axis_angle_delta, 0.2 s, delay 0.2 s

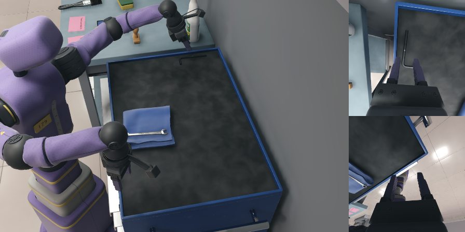R 448 -49 102, 0 0 -100, 26 -96 0, 44. L 253 567 69, 30 28 -91, 69 -73 0, 28. Camera 856 -389 906, -39 55 -74, 83 56 -1

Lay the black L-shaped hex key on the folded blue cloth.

right position: 0.0 0.0 0.0
left position: 0.5 0.8 -4.0; rotation: -0.63 0.78 0.00 0.2; gripper: 2.0
